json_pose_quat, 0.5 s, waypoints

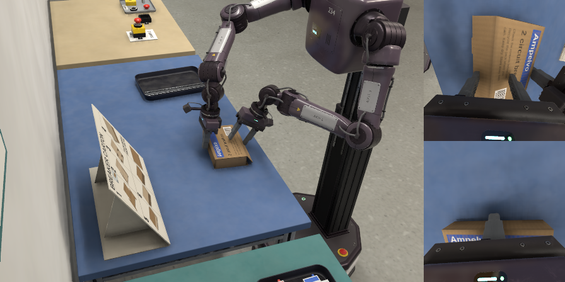R 549 -11 33, 16 12 -98, -10 -98 -14, 0. L 423 7 49, 49 -5 -87, 86 -10 49, 58. Base. Camera 999 1229 1029, -29 -75 -59, -94 33 4
{"right": {"position": [0.549, -0.011, 0.033], "rotation": [0.065, -0.993, 0.058, -0.075], "gripper": 0.000}, "left": {"position": [0.423, 0.007, 0.049], "rotation": [0.190, 0.720, 0.645, 0.170], "gripper": 0.058}, "base": [0.000, 0.000, 0.000]}

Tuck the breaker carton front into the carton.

{"right": {"position": [0.548, -0.011, 0.033], "rotation": [0.066, -0.993, 0.057, -0.074]}, "left": {"position": [0.431, 0.007, 0.048], "rotation": [0.190, 0.720, 0.644, 0.173]}}
